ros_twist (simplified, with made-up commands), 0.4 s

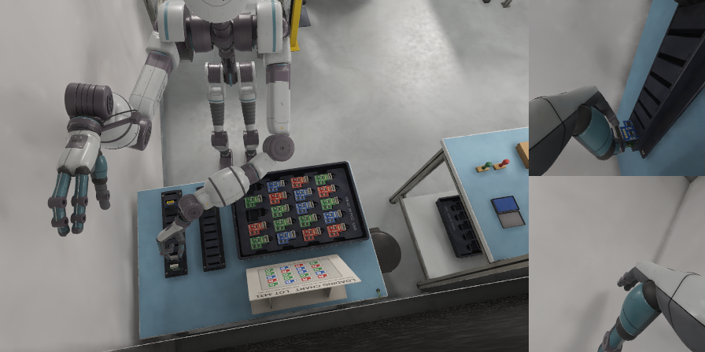R 930 -234 903, 81 0 -59, 59 -1 81, 119, tips 21 -14 152, 30 130 154, 6 130 154. L 865 -250 88, 72 9 -69, -11 99 1, 13, tips 21 -34 153, 23 -82 155, 9 -54 92. Base. Camera 1155 101 1582, -40 3 -92, 5 100 2

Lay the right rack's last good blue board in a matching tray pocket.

right_twist: {linear: {x: 0.000, y: 0.000, z: 0.000}, angular: {x: 0.00, y: 0.00, z: 0.00}}
right_gripper: {position: 0.119}
right_thumb: {thumb_x: 0.000, thumb_y: 0.000, thumb_z: 0.000}
right_index: {index_x: 0.000, index_y: 0.000, index_z: 0.000}
right_middle: {middle_x: 0.000, middle_y: 0.000, middle_z: 0.000}
left_twist: {linear: {x: 0.000, y: -0.001, z: 0.072}, angular: {x: 0.00, y: 0.00, z: 0.00}}
left_gripper: {position: 0.000}
left_thumb: {thumb_x: 0.001, thumb_y: -0.022, thumb_z: -0.006}
left_index: {index_x: 0.003, index_y: 0.022, index_z: -0.007}
left_middle: {middle_x: 0.000, middle_y: 0.001, middle_z: -0.013}
cmd_vel: {linear: {x: 0.000, y: 0.000}, angular: {z: 0.000}}
